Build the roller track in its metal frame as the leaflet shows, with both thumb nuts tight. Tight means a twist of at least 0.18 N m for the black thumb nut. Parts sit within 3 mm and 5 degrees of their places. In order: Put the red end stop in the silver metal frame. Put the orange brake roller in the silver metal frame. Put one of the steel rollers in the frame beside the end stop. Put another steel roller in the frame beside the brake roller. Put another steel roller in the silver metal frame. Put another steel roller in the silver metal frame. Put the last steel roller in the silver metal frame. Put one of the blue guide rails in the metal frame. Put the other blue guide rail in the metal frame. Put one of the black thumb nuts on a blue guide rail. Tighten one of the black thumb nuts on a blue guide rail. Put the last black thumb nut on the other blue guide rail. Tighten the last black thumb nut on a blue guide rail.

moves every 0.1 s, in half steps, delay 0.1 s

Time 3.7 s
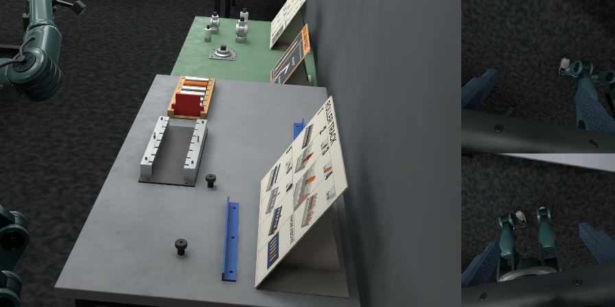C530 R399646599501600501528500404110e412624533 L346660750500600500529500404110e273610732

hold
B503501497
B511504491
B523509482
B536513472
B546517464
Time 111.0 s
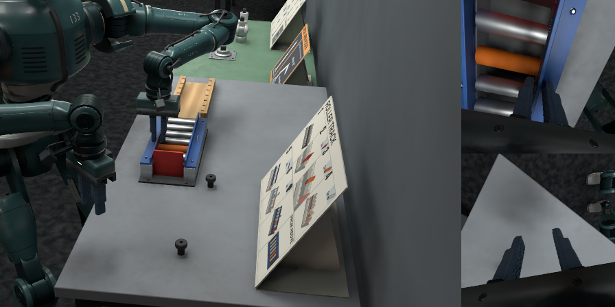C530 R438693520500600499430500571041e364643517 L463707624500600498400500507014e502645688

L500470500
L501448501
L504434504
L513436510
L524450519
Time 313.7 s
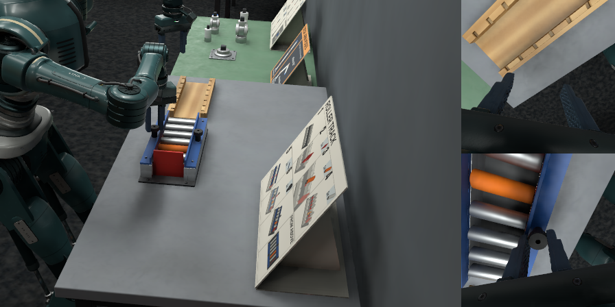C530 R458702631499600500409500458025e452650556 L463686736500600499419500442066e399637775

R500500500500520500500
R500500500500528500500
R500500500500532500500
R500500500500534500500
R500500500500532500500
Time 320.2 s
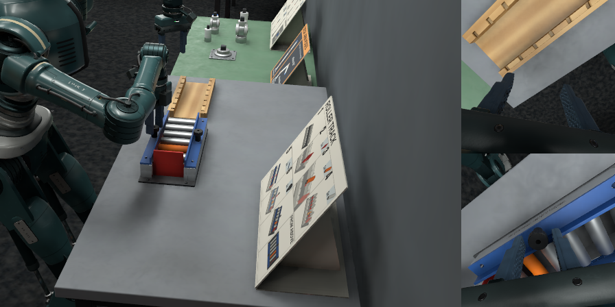C530 R459703632498600502531499595039e450659557 L463686736500600499419500442066e399637775

R500500500500436500500
R500500500500436500500
R499500501501436499500
R500500500501436499500
R500500500499436499500
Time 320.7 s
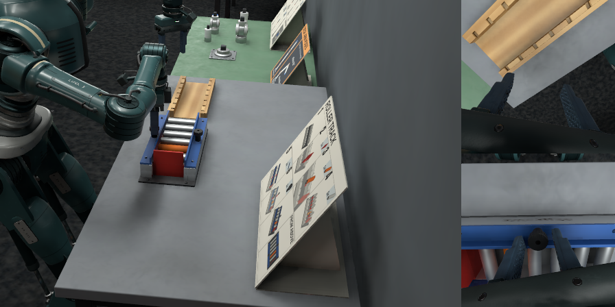C530 R459703632498600501474498597039e451656556 L463686736500600499419500442066e399637775

R500500500499436499500
R500500500501436499500
R500500500503436500500
R500500500500436500500
R500500500500436500500
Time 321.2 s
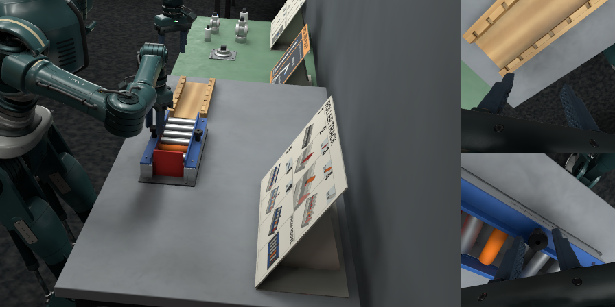C530 R459703632499600500426499567039e451654556 L463686736500600499419500442066e399637775

R500500500500436500500
R501500499501436499500
R501500499501434499500
R500500500500436500500
R500500500500436500500
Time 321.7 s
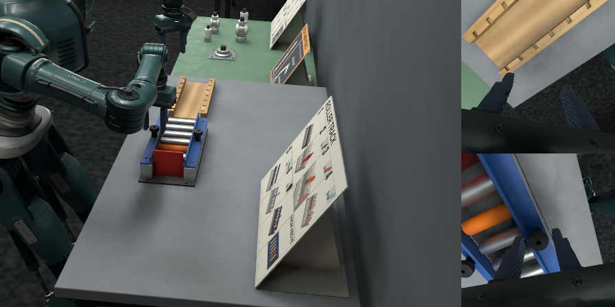C530 R459703631499600500401499514039e452652556 L463686736500600499419500442066e399637775

R500498500501436499500
R500500500501436499500
R499500501500436500500
R499500501500450500500
R500500500500474500500
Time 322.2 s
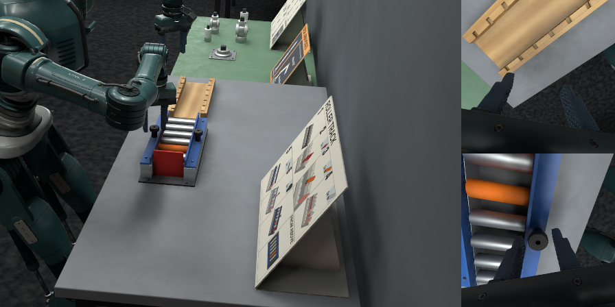C530 R458703631500600500408500461039e452650556 L463686736500600499419500442066e399637775

hold
hold
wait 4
R500500500500500500496
hold
R500500500500500500496
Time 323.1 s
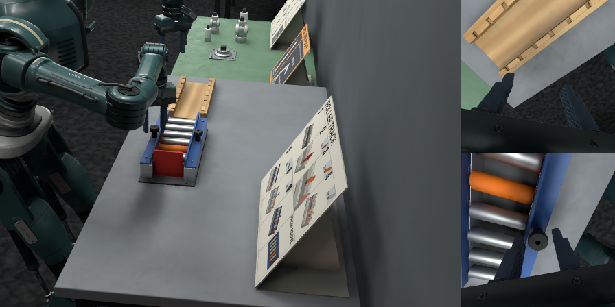C530 R458703631500600500409500458035e452650556 L463686736500600499419500442066e399637775

R500500500500500500496
R500500500500500500496
R500500500500500500496
R500500500500500500496
R500500500500500500496
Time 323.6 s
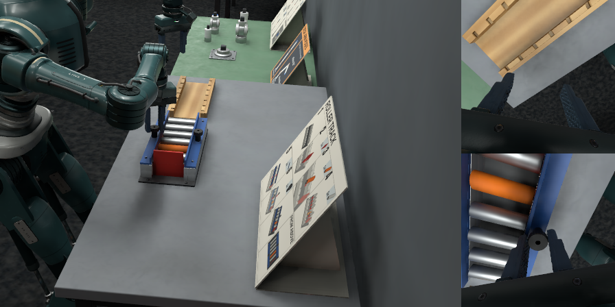C530 R459703631500600500409500458026e452650556 L463686736500600499419500442066e399637775

R500500500500500500496
hold
R500500500500500500496
hold
R500500500500500500505
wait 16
R500500500500518500500
R500500500500550500500
R500500500500574500500
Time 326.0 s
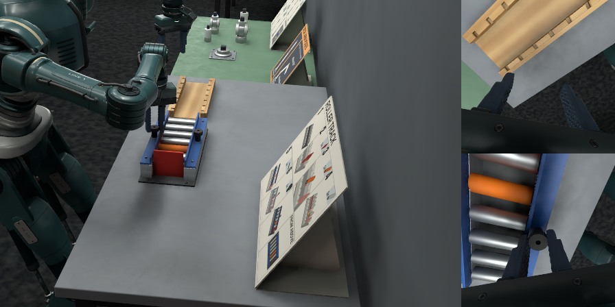C530 R459703631500600500404500473025e452651556 L463686736500600499419500442066e399637775

R500500500499582501500
R500500500499584501500
R500500500499584501500
R500500500500584500500
R500500500500582500500
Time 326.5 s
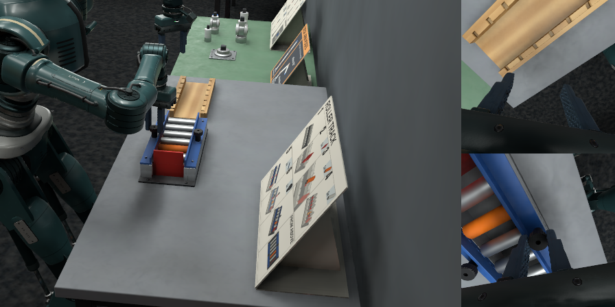C530 R459703631499600500411499545025e451653556 L463686736500600499419500442066e399637775

R500500500500582500500
R500500500500582503500
R500500500500584503500
R500500500499584501500
R500500500500584500500
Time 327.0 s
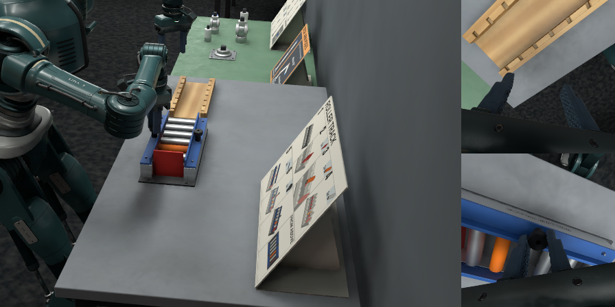C530 R459703632498600501465499594025e451656556 L463686736500600499419500442066e399637775

R500500500500584500500
R500500500499582501500
R500500500499584501500
R500500500499584501500
R500500500500584500500
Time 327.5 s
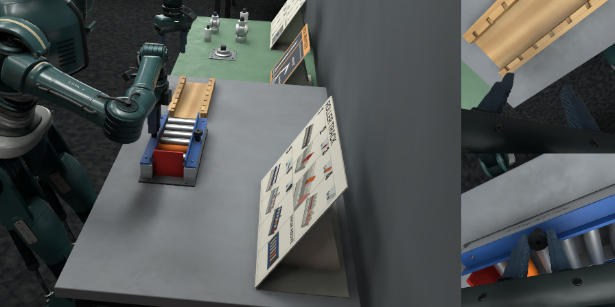C530 R459703632498600501539499592025e450660557 L463686736500600499419500442066e399637775

R500500500500582500500
R500500500499582501500
R500500500500582503500
R500500500501566501500
R500500500500534500500
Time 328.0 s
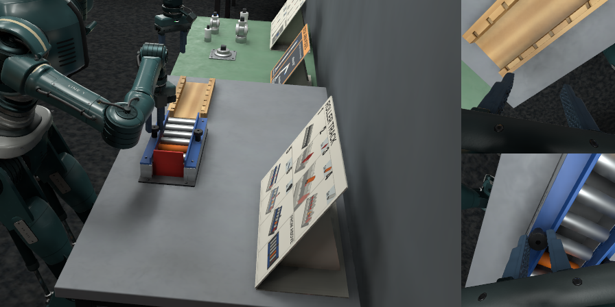C530 R459703631499600502589500545025e449663558 L463686736500600499419500442066e399637775

hold
hold
R500500500500500500514
hold
hold
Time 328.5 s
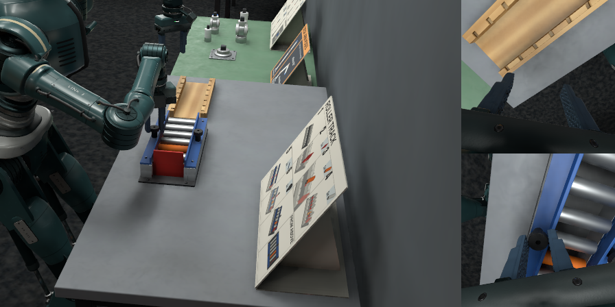C530 R460703631499600502591500542037e449663558 L463686736500600499419500442066e399637775

hold
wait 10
R500500500500486500500
R500500500500462500500
R500500500500442500500
R500500500501436499500
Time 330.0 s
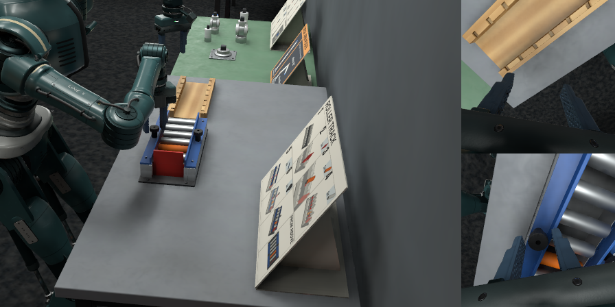C530 R459703631499600502582500557039e449662558 L463686736500600499419500442066e399637775

R501500499501436499500
R501500499500436500500
R500500500500436500500
R499500501501436499500
R500500500501436499500
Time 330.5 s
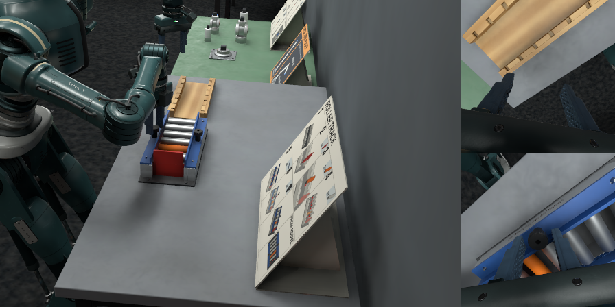C530 R459703632498600502537499593039e450659557 L463686736500600499419500442066e399637775

R500500500500434500500
R500500500500436500500
R500500500501436499500
R500500500501436499500
R500500500501436499500
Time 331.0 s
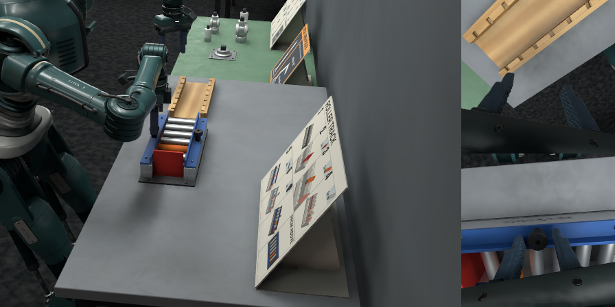C530 R459703632498600501480498598039e451657556 L463686736500600499419500442066e399637775

R500500500500436500500
R500500500499436499500
R500500500500434497500
R500500500501436499500
R500500500500436500500
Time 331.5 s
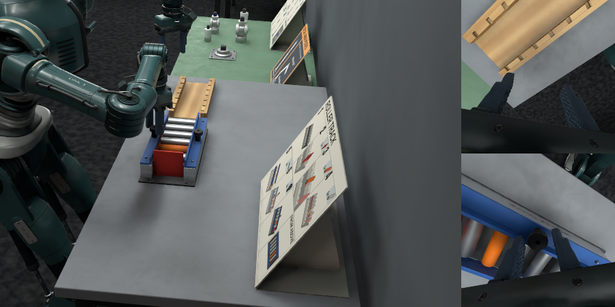C530 R459703632499600500425499567039e451654556 L463686736500600499419500442066e399637775

R500500500500436500500
R500500500500434500500
R500500500500436500500
R500500500501436499500
R501500501501436499500
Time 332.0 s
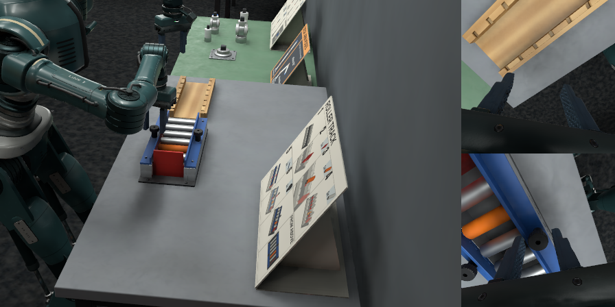C530 R458703632499600500402499521039e452652556 L463686736500600499419500442066e399637775

R500498500500436500500
R500498500500434500500
R500500500500436500500
R500502500500450500500
R500500500500474500500
